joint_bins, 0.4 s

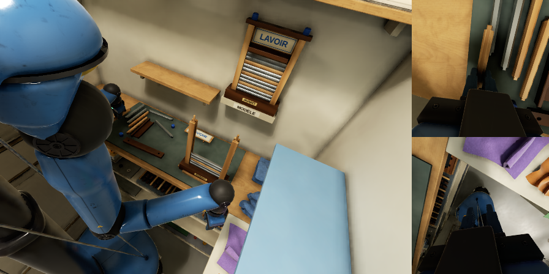R joints 35 -8 118 0 -110 0, 321 -385 981, 0 0 -100, -58 -82 0, 26. L joints 23 -6 103 -13 -84 -11, 407 407 925, 14 29 -95, 22 -94 -26, 16. Torso joints 831. Base. Camera 39 -481 1696, 59 40 -70, 67 -73 15

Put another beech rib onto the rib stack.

127 128 128 128 128 129 71 93 116 170 129 109 129 1 128 128 128 128
